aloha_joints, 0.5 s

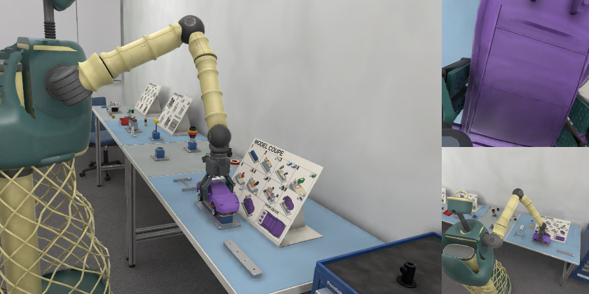R joints 121 11 -47 114 -107 37 -5, 481 -643 930, 1 1 -100, 98 -18 1, 94. Torso joints 755. Base. Camera -290 -1691 1472, 58 77 -26, 81 -58 6
[2.112, 0.199, -0.827, 1.998, -1.873, 0.644, -0.083, 0.84, 0.755, 0.000, 0.000, 0.000]

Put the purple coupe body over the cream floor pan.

[2.106, 0.206, -0.821, 1.995, -1.866, 0.638, -0.091, 0.74, 0.755, 0.000, 0.000, 0.001]
